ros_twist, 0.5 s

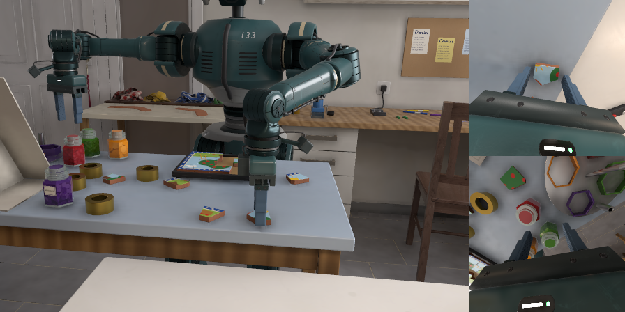R 369 -389 124, 0 0 -100, -24 -97 0, 61. L 608 226 20, -1 0 -100, 96 27 -1, 62. Base. Camera 1349 394 343, -92 -28 -27, -29 96 2

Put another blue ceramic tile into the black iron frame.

right_twist: {linear: {x: 0.000, y: 0.000, z: 0.000}, angular: {x: 0.00, y: 0.00, z: 0.00}}
right_gripper: {position: 0.061}
left_twist: {linear: {x: 0.000, y: 0.000, z: -0.001}, angular: {x: 0.00, y: 0.00, z: 0.00}}
left_gripper: {position: 0.044}
cmd_vel: {linear: {x: 0.000, y: 0.000}, angular: {z: 0.000}}
